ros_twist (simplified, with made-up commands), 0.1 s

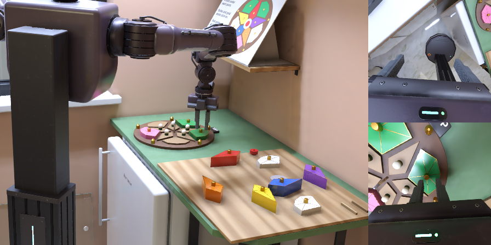R 555 -311 58, 0 0 -100, 2 -100 0, 25. L 359 217 415, 0 0 -100, 0 -100 0, 110. Base. Camera -1447 -762 755, 92 24 -32, 27 -96 5

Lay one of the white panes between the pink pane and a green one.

right_twist: {linear: {x: -0.155, y: -0.099, z: 0.035}, angular: {x: 0.00, y: 0.00, z: -0.20}}
right_gripper: {position: 0.025}
left_twist: {linear: {x: -0.004, y: 0.000, z: 0.001}, angular: {x: 0.00, y: 0.00, z: 0.00}}
left_gripper: {position: 0.110}
cmd_vel: {linear: {x: 0.000, y: 0.000}, angular: {z: 0.00}}
